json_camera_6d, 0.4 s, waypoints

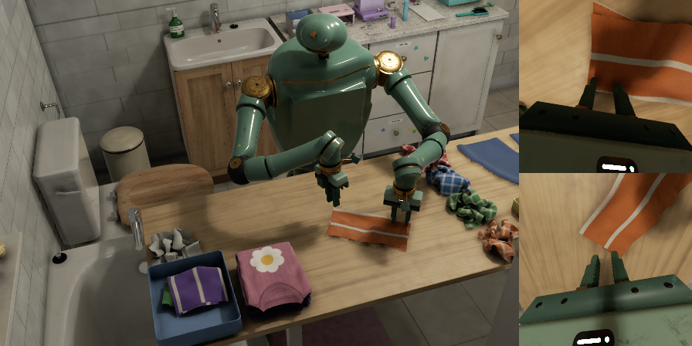R 237 88 1721, 14 81 57, 53 42 -74, 22. L 454 154 1725, 7 79 61, -92 -19 35, 30. Base. Camera 1243, -7 -78 -62
{"right": {"position": [0.237, 0.088, 1.721], "rotation": [0.839, -0.400, 0.370, 0.527, 0.423, -0.737], "gripper": 0.022}, "left": {"position": [0.454, 0.154, 1.725], "rotation": [-0.388, 0.591, -0.708, -0.919, -0.186, 0.348], "gripper": 0.030}, "base": [0.000, 0.000, 0.000]}

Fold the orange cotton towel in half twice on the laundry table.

{"right": {"position": [0.247, 0.108, 1.698], "rotation": [0.732, -0.506, 0.455, 0.663, 0.379, -0.646], "gripper": 0.067}, "left": {"position": [0.441, 0.135, 1.720], "rotation": [-0.369, 0.549, -0.750, -0.928, -0.173, 0.329], "gripper": 0.070}, "base": [0.000, 0.000, 0.000]}
